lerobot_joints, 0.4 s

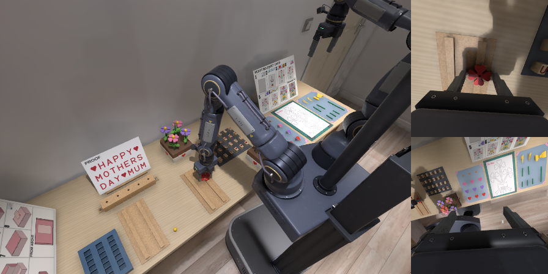R joints -36 7 -26 76 -17 100 8, 402 -251 522, 0 0 -100, 0 -100 0, 110. L joints 14 48 -26 121 16 5 -34, 319 354 24, -1 0 -100, 21 -98 0, 63. Torso joints 594. Base. Camera -189 653 924, 60 -34 -73, -45 -89 4
{"right_j1.pos": -36.1, "right_j2.pos": 7.4, "right_j3.pos": -25.9, "right_j4.pos": 76.1, "right_j5.pos": -16.8, "right_j6.pos": 100.4, "right_j7.pos": 7.6, "right_grip.pos": 100, "left_j1.pos": 13.6, "left_j2.pos": 47.7, "left_j3.pos": -25.8, "left_j4.pos": 120.7, "left_j5.pos": 16.3, "left_j6.pos": 4.7, "left_j7.pos": -34.2, "left_grip.pos": 57, "t1.pos": 594.4, "forward.pos": 0.0, "left.pos": 0.0, "turn_left.pos": 0.0}

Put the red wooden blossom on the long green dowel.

{"right_j1.pos": -36.1, "right_j2.pos": 7.4, "right_j3.pos": -25.9, "right_j4.pos": 76.1, "right_j5.pos": -16.8, "right_j6.pos": 100.5, "right_j7.pos": 7.6, "right_grip.pos": 100, "left_j1.pos": 14.3, "left_j2.pos": 48.4, "left_j3.pos": -25.2, "left_j4.pos": 120.4, "left_j5.pos": 16.3, "left_j6.pos": 4.1, "left_j7.pos": -34.3, "left_grip.pos": 43, "t1.pos": 594.4, "forward.pos": 0.0, "left.pos": 0.0, "turn_left.pos": 0.0}
